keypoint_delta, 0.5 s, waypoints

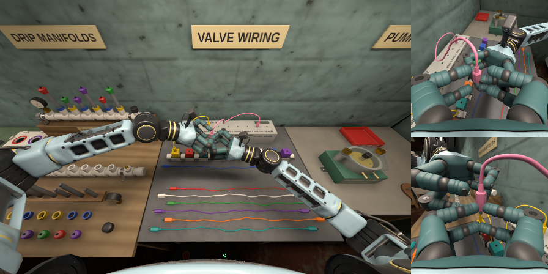R 7 390 324, -93 -8 35, 34 6 94, 3, tips 19 -7 108, 19 12 108, -19 5 108, -19 -5 108. L 26 367 320, 86 45 23, 25 0 -97, 21, tips 18 19 109, 19 -19 109, -19 -19 109, -19 19 109. Base. Head 0 49. Camera 592, 0 75 66, 100 0 0

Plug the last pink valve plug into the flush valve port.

R499500500501501504498501496t500515486i500478476m500479476r500521475 L515470510457562474460562484t500500500i500500500m500500500r500504503 B500500500
